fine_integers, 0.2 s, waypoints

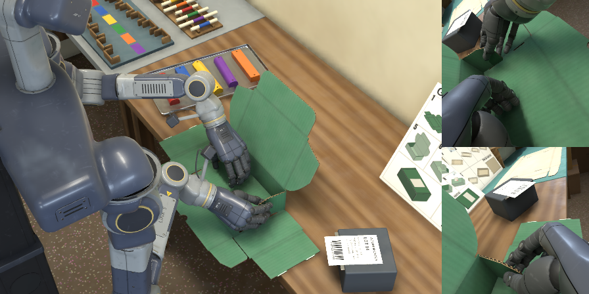R 438 -124 46, 84 -1 -54, -1 -100 0, 1, tips 16 37 124, 22 53 126, 5 52 125, -12 50 121, -28 49 109. L 431 39 17, 0 0 -100, -4 100 0, 61, tips 16 -8 124, 21 -84 125, 4 -83 125, -12 -85 122, -27 -87 109. Base. Camera -173 -942 1259, 37 61 -70, 84 -55 -3
43813,-12377,4619,27529,-93,15061,53,1571,3695,12415,2166,5300,12588,506,5195,12544,-1246,5011,12104,-2793,4887,10946,43072,3948,1710,-579,31373,-52,6063,1553,-780,12445,2148,-8356,12538,429,-8330,12496,-1242,-8455,12170,-2714,-8703,10932,0,0,0

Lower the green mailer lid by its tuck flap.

43930,-10787,4817,27539,-73,15072,519,1566,3351,12360,2200,5550,12535,506,5541,12486,-1244,5415,12101,-2844,5349,10946,43014,4031,657,-554,31406,-51,5907,1441,-1192,12445,2123,-8487,12608,438,-8584,12580,-1240,-8430,12172,-2751,-8636,10933,14,4,2
